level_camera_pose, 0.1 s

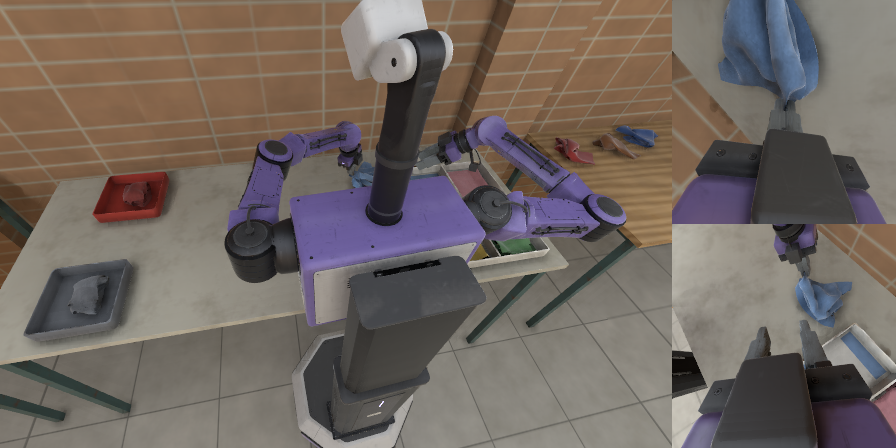R 296 619 809, -71 67 21, 28 0 96, 44. L 85 788 952, 14 95 26, -52 30 -80, 4. Base. Camera 1667, 2 76 65, 100 -3 0
R574655452429567521528500596044 L521697488514595526448530420004 B500500500

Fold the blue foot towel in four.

L520690487515595527452531418000
